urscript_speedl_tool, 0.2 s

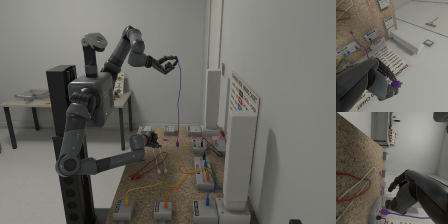R -60 686 1382, 75 53 40, -34 -20 92, 11, tips 17 27 123, 25 66 125, 6 44 75, -13 40 66. L 39 226 1461, 91 -37 16, -34 -92 -22, 4, tips 17 -31 124, 24 -58 125, 6 -45 64, -14 -43 56. Base. Camera 808, 0 34 94, 100 0 0

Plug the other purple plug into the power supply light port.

speedl(in_tool([0.000, 0.000, 0.000, 0.00, 0.00, 0.00]), a=5) # right
rq_move(225) # right
set_thumb([0.000, 0.000, 0.000]) # right
set_index([0.000, 0.000, 0.000]) # right
set_middle([0.000, 0.000, 0.000]) # right
set_ring([0.000, 0.000, 0.000]) # right
speedl(in_tool([0.000, 0.000, 0.000, 0.00, 0.00, 0.00]), a=5) # left
rq_move(255) # left
set_thumb([0.000, 0.000, 0.000]) # left
set_index([0.000, 0.000, 0.000]) # left
set_middle([0.000, 0.000, 0.000]) # left
set_ring([0.000, 0.000, 0.000]) # left
set_base([0.000, 0.000, 0.00])
